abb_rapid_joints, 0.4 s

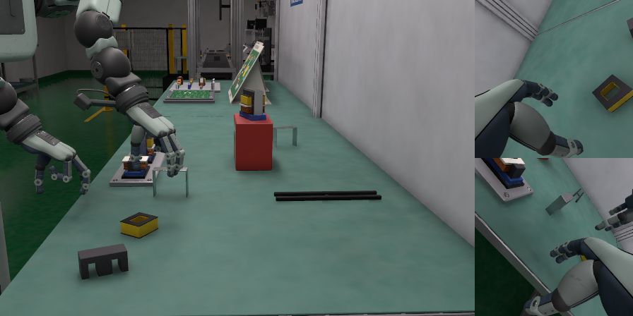R joints 97 29 38 128 13 50 -53, 374 -83 42, 0 1 -100, 86 51 0, 70, tips 12 -2 104, 20 81 106, 5 81 105, -8 34 55. L joints 107 -14 40 79 45 11 10, 558 -30 95, -1 0 -100, -100 -5 1, 65, tips 12 0 104, 20 -78 105, 5 -78 105, -8 -34 55. Torso joints 839. Base. Camera 1084 -716 342, -45 86 -26, 89 46 1
T_ROB_R: MoveAbsJ [96.9,29.2,38.1,128.0,13.3,49.8,-53.4], vmax, fine, tool0;
T_ROB_R: g_MoveTo 70.0;
T_ROB_R: Set_thumb [12.2,-1.7,104.5];
T_ROB_R: Set_index [20.5,80.7,105.5];
T_ROB_R: Set_middle [5.3,81.0,105.2];
T_ROB_R: Set_ring [-8.1,33.6,55.5];
T_ROB_L: MoveAbsJ [107.1,-13.7,40.4,79.4,45.2,11.3,9.7], vmax, fine, tool0;
T_ROB_L: g_MoveTo 64.7;
T_ROB_L: Set_thumb [12.5,-0.5,104.1];
T_ROB_L: Set_index [19.8,-77.7,105.2];
T_ROB_L: Set_middle [5.4,-77.9,105.1];
T_ROB_L: Set_ring [-8.4,-33.6,55.1];
Set_torso [839.3];
Set_base [0.0,0.0,0.0];

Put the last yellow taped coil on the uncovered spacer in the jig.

T_ROB_R: MoveAbsJ [97.0,29.5,38.1,128.1,13.2,49.6,-53.7], vmax, fine, tool0;
T_ROB_R: g_MoveTo 70.4;
T_ROB_R: Set_thumb [12.3,-1.8,104.5];
T_ROB_R: Set_index [20.4,80.6,105.6];
T_ROB_R: Set_middle [5.3,80.9,105.2];
T_ROB_R: Set_ring [-8.1,33.5,54.9];
T_ROB_L: MoveAbsJ [94.0,-18.6,48.5,59.0,49.0,13.0,-6.5], vmax, fine, tool0;
T_ROB_L: g_MoveTo 65.0;
T_ROB_L: Set_thumb [12.8,0.2,104.0];
T_ROB_L: Set_index [19.8,-77.9,105.2];
T_ROB_L: Set_middle [5.4,-78.3,105.1];
T_ROB_L: Set_ring [-8.4,-33.5,54.5];
Set_torso [838.5];
Set_base [0.3,0.0,0.0];
